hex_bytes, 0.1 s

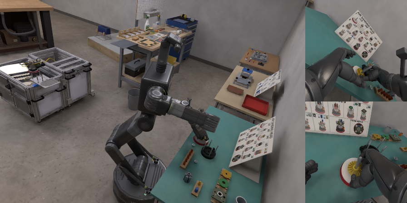R 516 989 1055, 35 91 22, 54 0 -84, 33, tips 16 14 109, 16 80 110, 7 45 63, -10 42 56, -22 41 51. L 510 936 1159, -2 9 -100, -100 0 2, 96, tips 15 12 123, 21 -106 124, 4 -106 125, -13 -107 122, -28 -104 102. Base. Camera 1840, 8 56 82, 99 -14 0

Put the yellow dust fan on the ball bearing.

8008008008008008009D87FD7ED81F80080D81A800800800800800800800800800800800800800800800000800800800800800800800800800800800800800800800800800800
